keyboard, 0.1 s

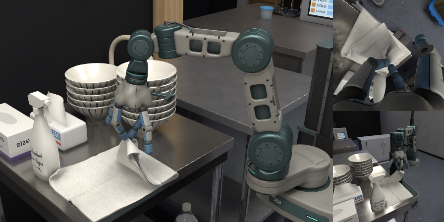R -104 567 1041, -16 99 -5, -76 -15 -64, 0, tips 0 -8 158, 97 0 156, 0 10 157, -97 0 156. Camera 1583, 0 43 90, 100 -1 0

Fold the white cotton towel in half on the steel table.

> a10 f17 s11 k1 e1
